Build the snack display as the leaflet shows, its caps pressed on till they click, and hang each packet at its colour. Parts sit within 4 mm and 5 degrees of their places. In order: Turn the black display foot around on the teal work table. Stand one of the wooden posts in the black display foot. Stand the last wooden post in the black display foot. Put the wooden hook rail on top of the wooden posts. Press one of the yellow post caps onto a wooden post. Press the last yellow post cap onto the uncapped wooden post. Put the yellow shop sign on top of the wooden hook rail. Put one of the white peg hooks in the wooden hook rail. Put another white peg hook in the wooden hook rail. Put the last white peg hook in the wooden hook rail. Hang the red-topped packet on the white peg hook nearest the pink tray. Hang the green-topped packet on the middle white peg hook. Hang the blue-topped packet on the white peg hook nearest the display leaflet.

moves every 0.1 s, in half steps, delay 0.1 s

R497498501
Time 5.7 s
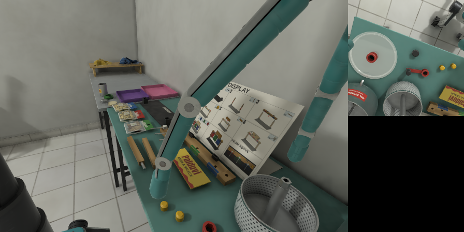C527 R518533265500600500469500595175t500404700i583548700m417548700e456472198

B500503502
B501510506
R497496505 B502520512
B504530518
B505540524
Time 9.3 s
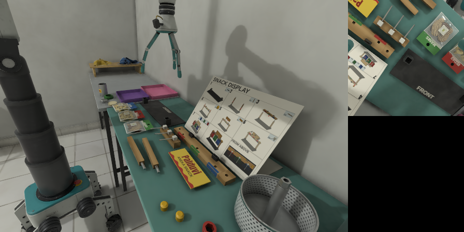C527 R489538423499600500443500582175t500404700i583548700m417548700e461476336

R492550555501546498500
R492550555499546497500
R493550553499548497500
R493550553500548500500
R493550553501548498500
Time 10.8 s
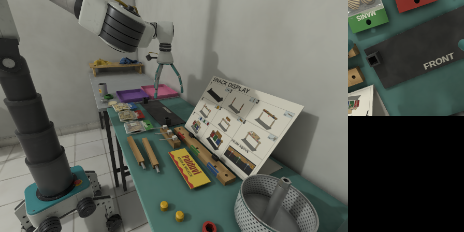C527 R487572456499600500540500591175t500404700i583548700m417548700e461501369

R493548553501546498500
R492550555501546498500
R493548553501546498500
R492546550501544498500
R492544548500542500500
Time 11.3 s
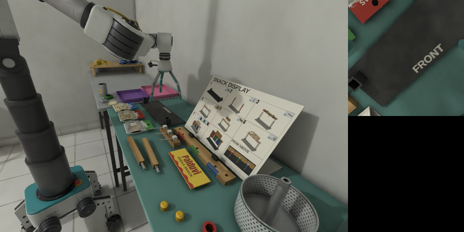C527 R486584469500600500572500569175t500404700i583548700m417548700e457507382

R492540543500534500500
R494534537499526497500
R496522524499516497500
R497510512
hold
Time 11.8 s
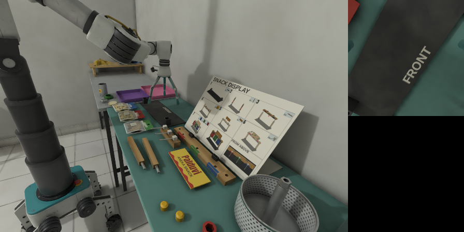C527 R485593478500600500587500550175t500404700i583548700m417548700e452512392

hold
hold
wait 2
R496494499
hold
hold
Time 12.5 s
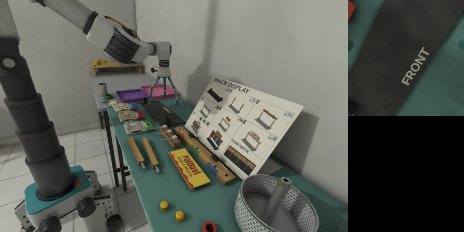C527 R485593478500600500587500549175t500404700i583548700m417548700e452512393

hold
Rt500492497i507504497m493504497
Rt500487495i515509493m485509493
Ri514508493m486508493
hold
hold
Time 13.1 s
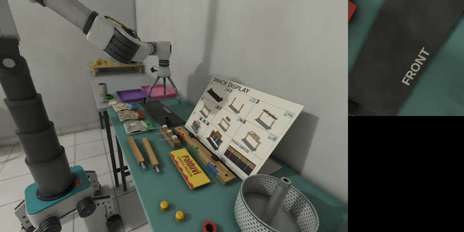C527 R485593478500600500587500549175t500391695i597556693m403556693e452512393

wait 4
R494520501
R494546501
R494570501
R496578502
R497568501
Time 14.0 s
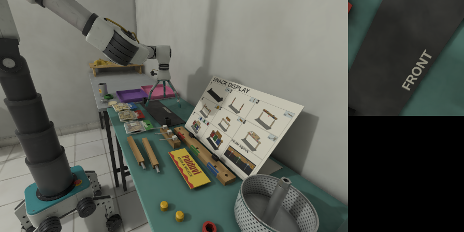C527 R484598478500600499587500549175t500391695i598557692m402557692e450514394

R497554498
R498530499
hold
hold
hold
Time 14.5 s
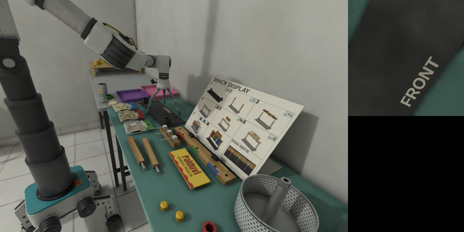C527 R484610478500600500587500549175t500391695i598557692m402557692e447517397

hold
Rt500513504i485491507m515491507
Ri487492506m513492506
Rt500512504i488493505m512493505
Rt500509503i491495503m509495503
Rt500514505i490494503m510493503
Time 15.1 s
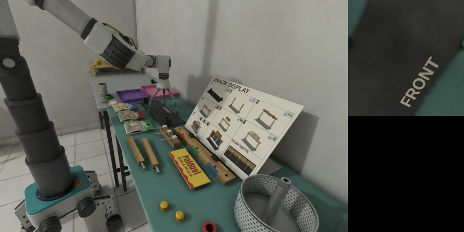C527 R484610478500600500587500549175t500400697i587551698m413551698e447517397

Rt500518506i493494502m507494502
Rt500520506i499495501m501495501
Rt500521506i503495500m497495500
Rt500521506i504495500m496495500
Rt500521506i505495500
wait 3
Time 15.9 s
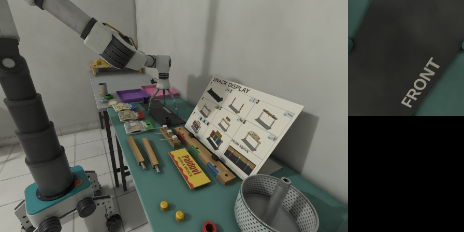C527 R484610478499600499587501549175t500403699i586552698m416552698e447517397

R501494503
R501490503
R502486501
R502484501
R502480501
R501484503
R500494500t500483494
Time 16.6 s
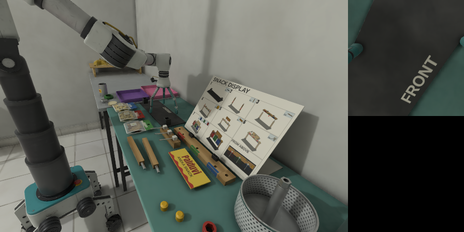C527 R484608478500600499587501549174t500417703i588547698m414546698e448516397

Rt500479493
R496498499500500500500t500479493
Rt500496499
Rt500504502
Rt500507503
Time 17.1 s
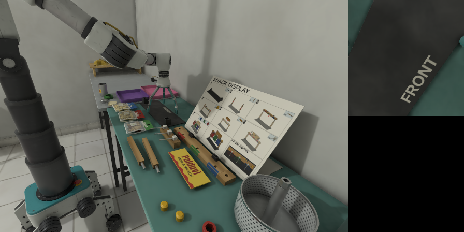C527 R484607479499600499587501549175t500399697i588546698m414546698e448516396

Rt500505502
Rt500489496i506508497m494507497
Rt500483493
Rt500484494m494507498
Rm497503499
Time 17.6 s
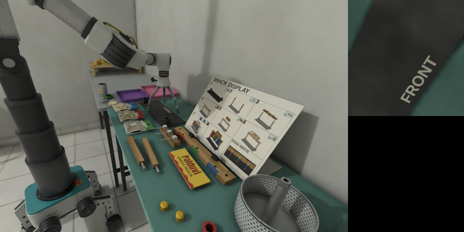C527 R484607479499600499587501549175t500391694i593553695m409552695e448516396

hold
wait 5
R502504501
R506512502501500498500
R506516502
R502514501
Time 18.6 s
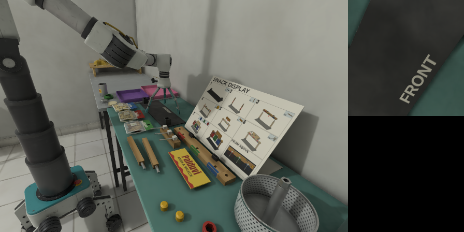C527 R485609479500600500587500549175t500386693i594554695m406554695e447516397

hold
R497502501
hold
hold
hold
Rt500504501i493496503m508496503
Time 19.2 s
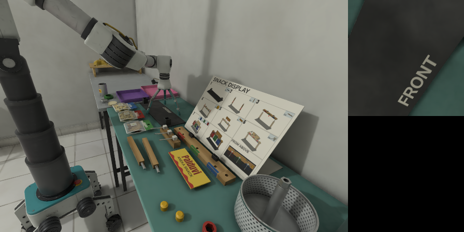C527 R485611479500600500587500549175t500386693i594554695m406554695e447517398

Rt500514506i492495503m508495503
Rt500514506m508495503
Rt500514505i494497502m507496502
Rt500512504i494497501m506496501
Rt500512504i494497501m506497501
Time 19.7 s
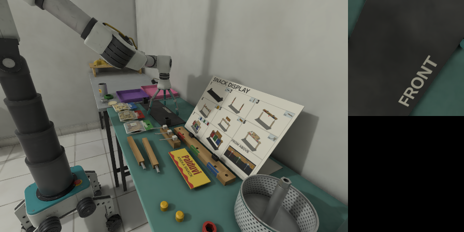C527 R485611479500600500587500549175t500397697i585549698m416548698e447517398

Ri495497501m506496501
Ri495495501m507494502
Ri494494501m506494501
Ri496495501m503495501
Ri499496501m501496501
Ri500496500m500496500
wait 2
R502498501
R503498502
R507498504
R508496506
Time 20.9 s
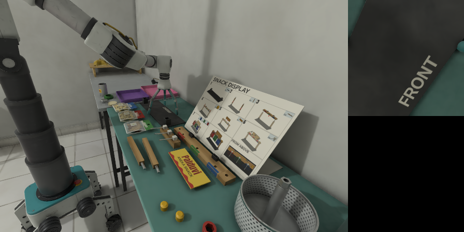C527 R485611479499600500587501549175t500397697i579547698m421546698e447517398

R510496507
R510496507
R510496507i500499500m502498500
Rm503498500
Ri500501500
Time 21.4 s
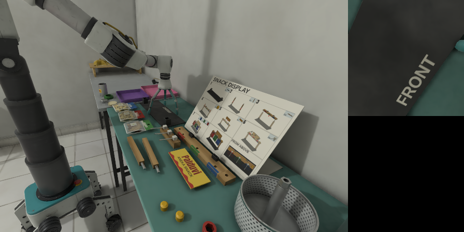C527 R486611479499600500587501549175t500394696i579544698m421543698e447516400

Ri499500500
Rt500516506i498499500
Ri498498500
hold
R502496501
R498496499
R495496497
R492496494
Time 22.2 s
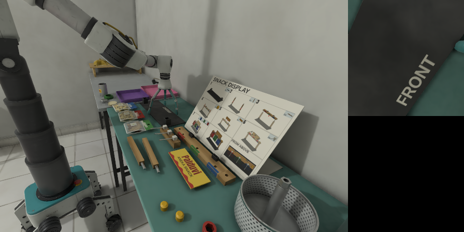C527 R486611479500600500587501549175t500394696i578544698m423543698e447516399

R490498493
R487498494i499496501m501496501
R486498493t500511504i498494501m501494501
R484498492t500508503
R482498490t500506502
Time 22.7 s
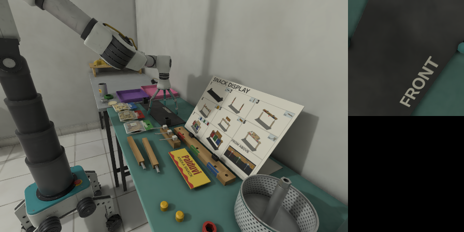C527 R485611478500600500587500549175t500400698i579549697m424549697e447517397

R480498491t500504502i497491502
R478498490t500502501
R476498489
R476498489t500503501
R478498490t500505501
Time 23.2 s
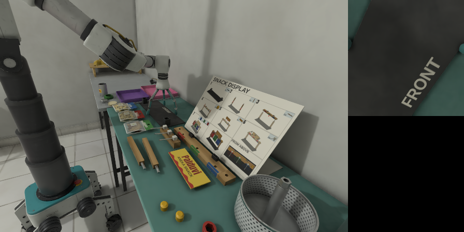C527 R483611477500600500587500549175t500401699i578551696m424551697e447518395

R480498491t500506502
Rt500507502
hold
hold
hold
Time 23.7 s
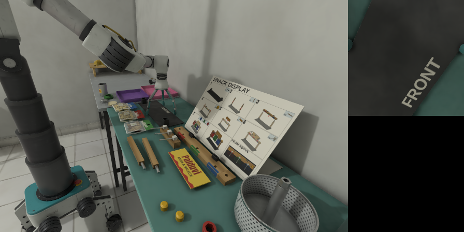C527 R482610477500600500587500549175t500403699i578552696m424552697e447518393

R494500498
R499502502
R504502505499500502500
R507502504
R505502503
Rt500511504i498493502m502493502
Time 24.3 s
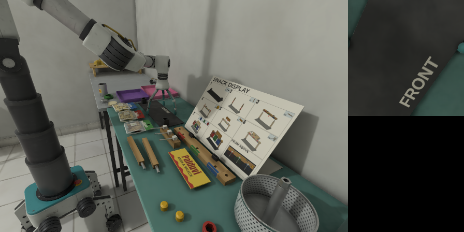C527 R483611477499600500587501549175t500399697i578548697m423547697e446518395

Rm501495501
Ri498495501
hold
hold
Rt500506502i491493502m504495502
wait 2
Rt500507503i491493502
Ri492493502
Ri492492502
Ri492492502
hold
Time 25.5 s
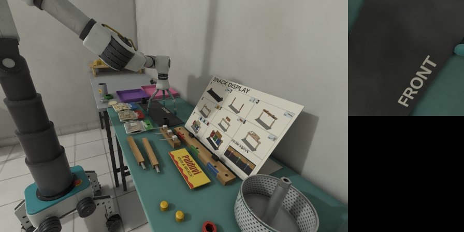C527 R483611478500600500587500549173t500396696i573545697m424545698e446518396

Ri492492502
Ri492492502
hold
Ri492492502
Rt500513505i489491503m511493503
Rt500527508i472481504m528483505
Rt500540510i456471503m545473504
Rt500546510i454467501m546469503
R497504498t500548510i469467500m533469501
Rt500543510i490467500m512469501
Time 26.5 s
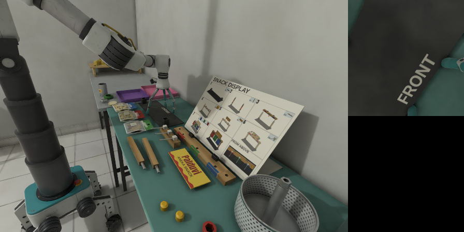C527 R484609478500600500587500549130t500404699i541540701m455540702e447518396

Rt500539500i476472493m524473493
Rt500533498m524474493
hold
Rt500534494i466465487m533467488
Rt500490497i511506500m492504500
